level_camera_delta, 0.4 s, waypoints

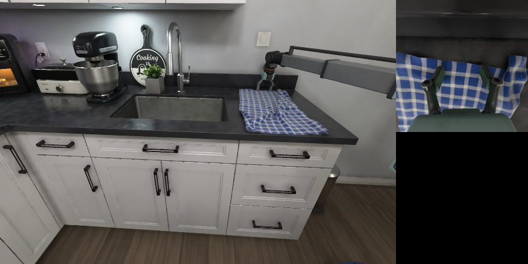R 472 384 1290, 0 97 24, 100 0 -1, 75. Base. Camera 1314, 0 50 87, 100 -1 0

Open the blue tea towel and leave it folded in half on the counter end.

R525448489499502501485 B500500500
